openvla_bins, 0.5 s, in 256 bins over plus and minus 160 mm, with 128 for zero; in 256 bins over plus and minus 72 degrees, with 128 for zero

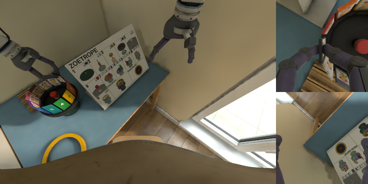R 119 -117 398, 0 50 86, -100 0 0, 126, tips 0 -74 146, 0 74 147. L -390 -82 514, 33 41 85, -14 91 -39, 0, tips 0 7 145, 0 -8 146. Base. Camera 1328, 0 -50 -86

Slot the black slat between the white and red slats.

128 128 128 128 128 128 255 128 128 128 128 128 128 128 132 136 128 128 128 0 128 128 128 128 129 127 128 128 128
